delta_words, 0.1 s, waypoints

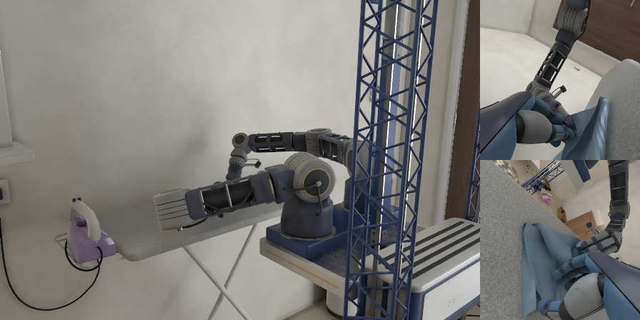R -35 592 1726, -23 97 -2, -12 -5 -99, 33, tips 13 17 104, 18 62 105, 4 62 105, -11 62 103. L -52 568 1616, 28 67 68, -41 73 -55, 0, tips 11 -35 105, 19 -41 105, 4 -39 106, -10 -38 103. Camera 1498, 0 25 97, 100 0 0

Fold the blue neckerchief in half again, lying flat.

R right 1 down 8 tipnear 1 tipleft 1 close 7t500504500i500498500m500499500r500498500 L up 1 tipaway 0t503484495i498508497m500505498r500500500
